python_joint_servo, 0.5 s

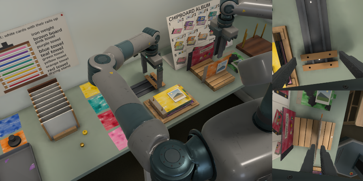R joints 98 46 -90 103 -84 94 -44, 604 -261 173, 0 1 -100, -98 -19 0, 16. L joints 92 14 -102 73 -84 80 -20, 696 49 48, -2 0 -100, 98 20 -2, 128. Torso joints 628. Camera -182 380 966, 66 -18 -73, -33 -94 -7
right.servo_j([1.706, 0.802, -1.570, 1.792, -1.457, 1.639, -0.770])
right.gripper.move(0.016)
left.servo_j([1.601, 0.253, -1.780, 1.282, -1.474, 1.391, -0.357])
left.gripper.move(0.128)
torso.move(0.628)

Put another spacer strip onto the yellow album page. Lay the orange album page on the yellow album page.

right.servo_j([1.690, 0.832, -1.578, 1.777, -1.475, 1.627, -0.816])
left.servo_j([1.587, 0.250, -1.788, 1.275, -1.494, 1.370, -0.357])
